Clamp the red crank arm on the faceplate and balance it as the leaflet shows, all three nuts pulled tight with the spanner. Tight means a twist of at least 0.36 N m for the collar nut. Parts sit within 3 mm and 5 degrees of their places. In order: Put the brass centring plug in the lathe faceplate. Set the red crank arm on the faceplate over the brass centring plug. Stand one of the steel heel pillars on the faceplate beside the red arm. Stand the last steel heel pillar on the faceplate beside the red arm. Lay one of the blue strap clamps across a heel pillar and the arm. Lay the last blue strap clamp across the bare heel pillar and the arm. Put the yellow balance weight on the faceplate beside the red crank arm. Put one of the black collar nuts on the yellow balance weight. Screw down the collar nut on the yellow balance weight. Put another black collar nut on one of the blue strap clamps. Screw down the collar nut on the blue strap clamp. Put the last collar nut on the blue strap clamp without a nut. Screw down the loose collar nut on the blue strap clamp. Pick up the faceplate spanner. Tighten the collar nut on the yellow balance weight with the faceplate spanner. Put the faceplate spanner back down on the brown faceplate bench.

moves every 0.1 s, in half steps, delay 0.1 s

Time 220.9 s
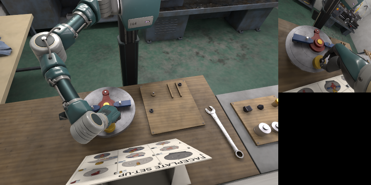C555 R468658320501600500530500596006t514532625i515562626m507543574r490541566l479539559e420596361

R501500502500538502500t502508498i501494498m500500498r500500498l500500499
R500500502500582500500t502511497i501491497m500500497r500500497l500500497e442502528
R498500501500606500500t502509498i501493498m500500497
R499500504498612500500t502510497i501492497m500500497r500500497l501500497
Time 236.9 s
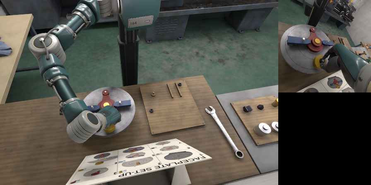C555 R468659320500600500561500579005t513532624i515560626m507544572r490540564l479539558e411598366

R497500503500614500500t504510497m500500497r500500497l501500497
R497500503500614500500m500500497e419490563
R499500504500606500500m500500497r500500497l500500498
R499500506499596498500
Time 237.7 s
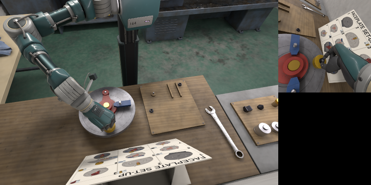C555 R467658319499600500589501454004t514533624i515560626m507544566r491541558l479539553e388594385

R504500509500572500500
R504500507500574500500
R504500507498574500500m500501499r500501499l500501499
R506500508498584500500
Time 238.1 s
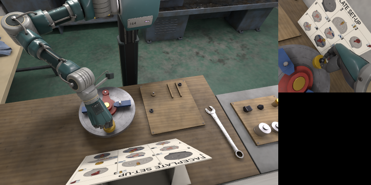C555 R467658319500600501553501415004t514533624i515560626m507544563r490542557l479540552e387593386

R507500506500596500500
R507500504500604500500
R507500504500608502500
R507498504500610502500e581514435
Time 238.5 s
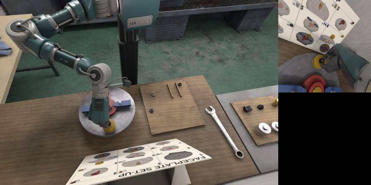C555 R467659320501600500477500403004t514532624i516559626m507545563r490542556l478541551e399596374

R508498502500612502500e584510439
R508498502500612500500e584512448
R508500502500612500500t506510497i502491497r500501500e580492455
R506498499500554502500t503505499i501495499e550456473
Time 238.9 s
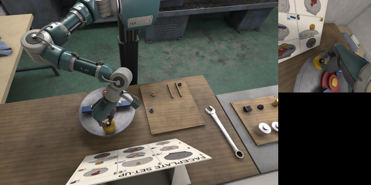C555 R467659320501600500413501451005t513532624i516559626m507545563r490542556l478541551e416597363

R507496497500466502500t500499500i500499500r500499500e487448503
R502496499498408500500i500500499r500499500
R501498502500390498500t501498500i500499499
R501498504500388500500t501498500i500501499
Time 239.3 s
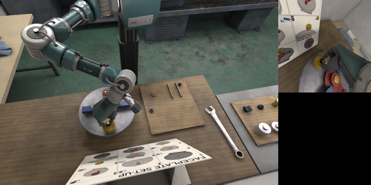C555 R468658319500600500423500436007t512531624i515561626m507545563r490542556l478541551e412590365

R503496505498388500500t500497500i499503500
R503498505498390500500t501495500i500507500m500500502r500498502l500499503
R503498505500394498500t502497500i500505500m499499507r500499506
R501498504500402498500t502499500m499499505r500499505l501498506
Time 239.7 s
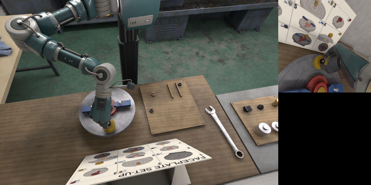C555 R468658320499600500494500400012t513527624i515564625m507545563r490541557l478541551e395590377

R501498502499416498500m500499507
R501498502499426498500m500500505r500500502l500500503
R501498502500430498500m500500505r500500502l500500502
R502496500500432498500r500500502l500500502
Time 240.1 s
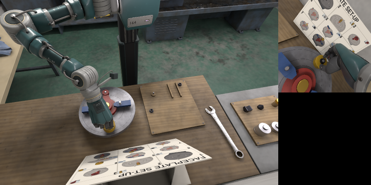C555 R467659320499600501556501417014t515526624i515568625m507543571r490540562l479539557e388590385

R502498500499434498500r500500502
R501498502498434500500r500500502
R501498502500428500500r500500502l500500501
R501498502500418500500e527532471
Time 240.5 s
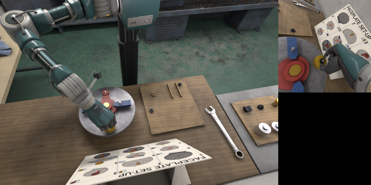C555 R467658320499600500589501454014t515526624i515568625m506544574r490540565l478539559e388591384

R503498503500410498500
R503500505500400498500
R503496503500392500500
R503498503500388502500
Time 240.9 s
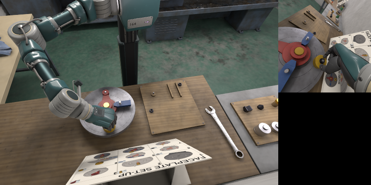C555 R467658320500600500596500528014t515526624i515568625m506544574r490540566l478539560e401598373

R501498502500388502500t500503500i500496500e592500439
R501502504500388502500t500504500
R499500504500402502500t500504500i500495500
R499500504501442502500t500504500i500495500
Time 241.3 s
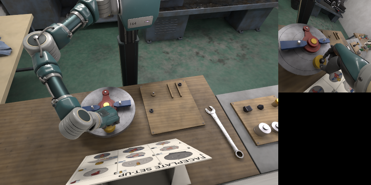C555 R468658319501600499553500585010t515528624i515565625m506544574r490540566l478539560e415598364

Rt500503500i500495500
Rt500503500i500495500
Rt500502500i500496499
Rt500506498i501492497m500500499r500500498l501500498
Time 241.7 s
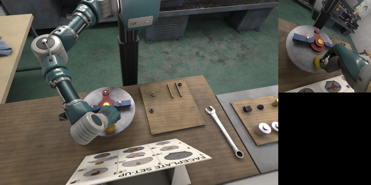C555 R468658320501600501529499596006t515531624i515562626m506544574r490540566l478539560e420598361

R501500502500502502500t501510497i502488496m500500497r500500497
R500500502498530501500t501510497l501500497
R500500502498570501500t501511497i502488496m500500497r500500497e449502525
R499498504500594500500t501510497i502488496m500500497r500500497l501500497
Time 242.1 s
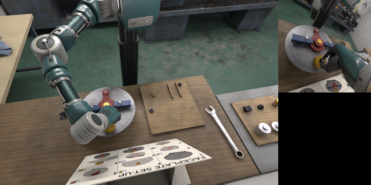C555 R468659320500600500538500593004t515533624i516560626m506544571r490540563l479539557e419599362

R500500502500602498500m500500497r500500497e422494545
R501500502498604500500m500500497r500500497l500500498
R501498502498604500500t504510497m500500497r500500497l500500498
R500498502499602498500
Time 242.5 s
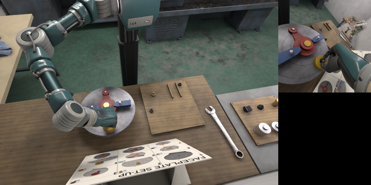C555 R468659320499600500590501544004t513533624i516560625m507544568r491540560l479539554e402597371

R500500502499598498500m500500497r499501498l500501498
R501498502500590500500e457482543
R501498502500580500500
R501498502498574500500m500501498r500501499l500501499
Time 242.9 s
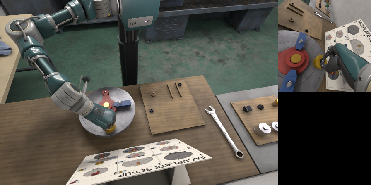C555 R468659320499600501597501474004t514533624i516560625m507544565r490541557l479540552e390595382

R501498504498570500500
R501500504498570500500
R503500505500570500500r500502499l500501499
R503498505500576500500
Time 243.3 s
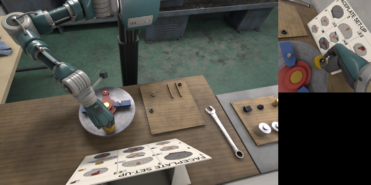C555 R467659320500600500570500428004t515533624i516560625m507545563r490541556l478541551e387593386

R503498503500582500500
R503498503500588500500
R501498502500594502500
R503500503500600502500e556506443
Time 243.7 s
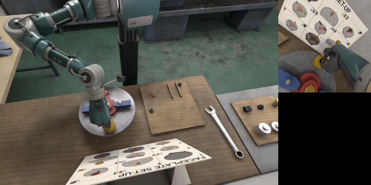C555 R467659320501600501517500401004t514533624i516560625m507545563r490543556l478542550e390595382

R503500503500602502500
R503498503500602502500
R503498503502602500500e578514446
R503500503502602500500t504511497i501490497e577506452
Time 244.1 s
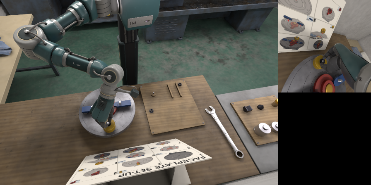C555 R467659320501600499446500416005t514532624i516559625m507545563r490543556l478542550e404597370

R503500503501602502500e580484455
R503498503501562502500t503506499i501494499e554452470
R503496503501480502500t500501500i500499500
R501494504502416500500t500498500i501500499e449462527
